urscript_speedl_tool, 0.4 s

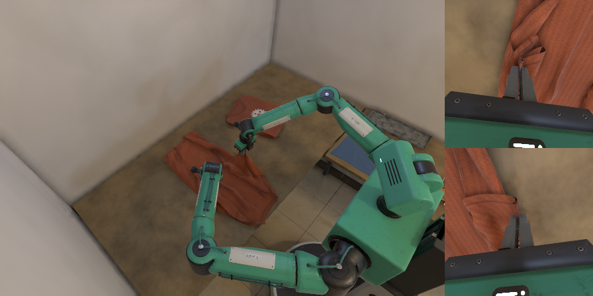R 76 1162 894, -6 99 8, 76 0 65, 3. L -92 1165 657, -9 99 6, 59 1 81, 3. Base. Camera 1242, -3 78 62, 100 3 0

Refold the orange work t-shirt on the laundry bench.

speedl(in_tool([-0.021, 0.082, -0.022, -0.03, 0.00, 0.25]), a=5) # right
rq_move(254) # right
speedl(in_tool([-0.012, -0.087, -0.027, 0.02, -0.01, -0.26]), a=5) # left
rq_move(255) # left
set_base([0.000, 0.000, 0.000])
